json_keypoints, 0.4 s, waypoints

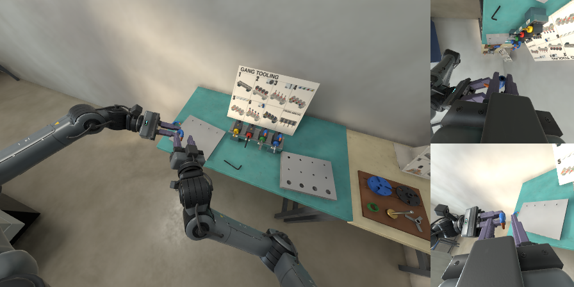R 457 197 1162, 82 52 -25, 34 -79 -52, 39. L 497 244 1134, 20 -92 -34, 96 11 27, 16. Base. Head 15 60. Camera 225 18 1591, 49 13 -86, 26 -97 0
{"right": {"points": [359.2, 134.6, 1192.2, 447.2, 220.0, 1177.0, 467.1, 173.7, 1146.5]}, "left": {"points": [472.4, 354.5, 1174.4, 513.8, 246.1, 1138.9, 479.4, 242.1, 1129.1]}, "base": [0.0, 0.0, 0.000], "head": [0.261, 1.039]}

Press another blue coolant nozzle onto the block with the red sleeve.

{"right": {"points": [373.9, 139.3, 1191.7, 462.3, 221.3, 1171.5, 477.8, 184.9, 1146.2]}, "left": {"points": [473.0, 353.7, 1174.4, 506.7, 244.4, 1136.8, 487.6, 242.2, 1131.3]}, "base": [0.0, -0.1, -0.001], "head": [0.259, 1.039]}
